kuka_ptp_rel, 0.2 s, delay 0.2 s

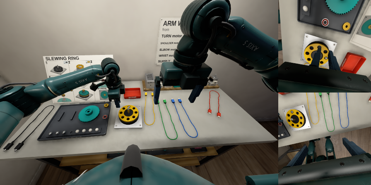R joints 95 39 -65 123 -70 111 -92, 326 -132 255, 0 0 -100, 0 -100 0, 110. L joints 78 28 -77 97 -100 98 -20, 461 89 100, 1 0 -100, 100 4 1, 23. Torso joints 404. Base. Camera 113 -5 479, 75 -4 -66, -6 -100 0

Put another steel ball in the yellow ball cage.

L: PTP_REL {A1 -1.57, A2 8.14, A3 0.71, A4 5.87, A5 0.39, A6 -0.88, A7 -2.23}
